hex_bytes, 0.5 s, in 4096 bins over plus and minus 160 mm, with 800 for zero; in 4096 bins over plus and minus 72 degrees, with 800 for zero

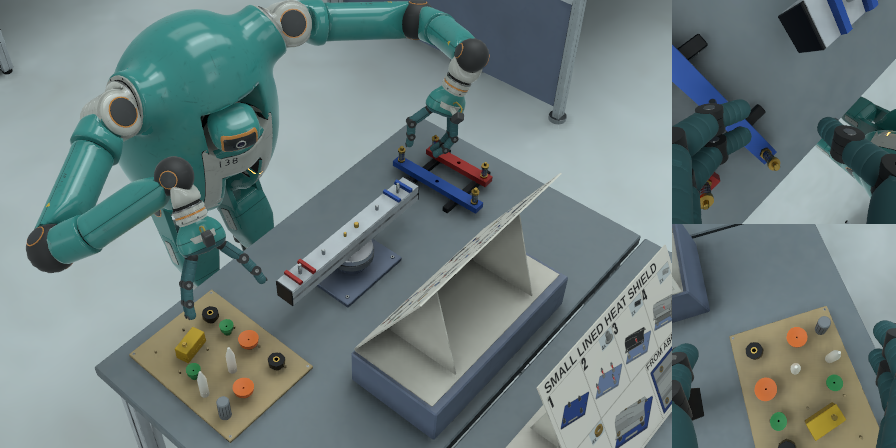R -240 1330 1086, 35 76 -54, -85 1 -53, 126, tips 0 -75 146, 12 74 147, -12 74 147. L 162 1416 1581, -42 88 -23, -89 -45 -11, 50, tips 0 34 146, 12 -33 147, -12 -33 147. Base. Camera 1560, -2 73 69, 100 3 0

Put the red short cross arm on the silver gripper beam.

80080080080080080000080080080080080080080080080061A6147DE9547CB63C998800800800800800800800800800800800800
